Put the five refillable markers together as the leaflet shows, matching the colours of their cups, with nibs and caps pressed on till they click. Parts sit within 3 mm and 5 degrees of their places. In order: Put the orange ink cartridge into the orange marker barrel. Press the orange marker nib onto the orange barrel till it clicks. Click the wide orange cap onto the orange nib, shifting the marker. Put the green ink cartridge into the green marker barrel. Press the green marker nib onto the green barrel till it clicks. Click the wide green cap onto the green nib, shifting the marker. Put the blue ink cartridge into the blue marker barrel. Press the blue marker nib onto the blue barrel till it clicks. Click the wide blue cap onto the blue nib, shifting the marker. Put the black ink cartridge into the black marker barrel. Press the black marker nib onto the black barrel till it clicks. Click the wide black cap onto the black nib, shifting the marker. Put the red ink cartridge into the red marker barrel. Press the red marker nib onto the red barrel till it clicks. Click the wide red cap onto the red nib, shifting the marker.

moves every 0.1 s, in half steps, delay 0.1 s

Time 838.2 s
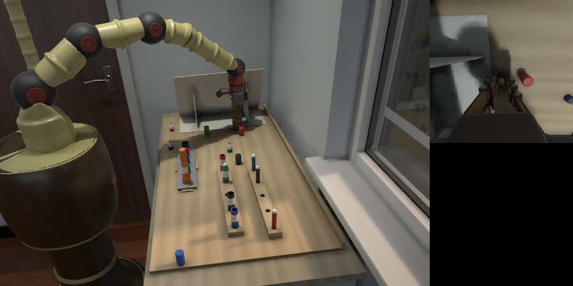C530 R514675593501600500510500400020e438550545

R498466498
R498456498
R498442498
R496436494
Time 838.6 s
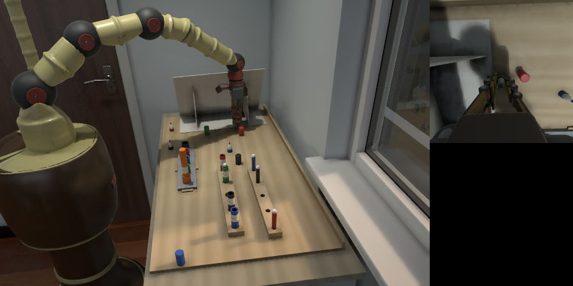C530 R514668593501600500510500400020e437546545

R495432476
R490438452
R485454429
R481468417
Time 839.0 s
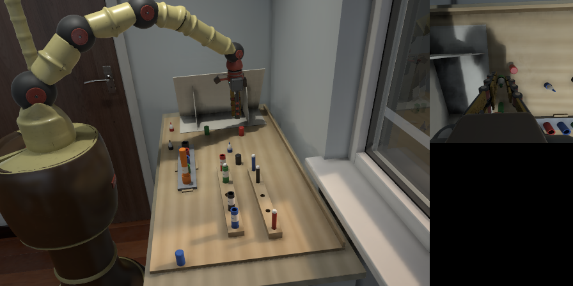C530 R513656587501600501510500400020e434535541

R481480413
R481480413
R481482413
R481480411
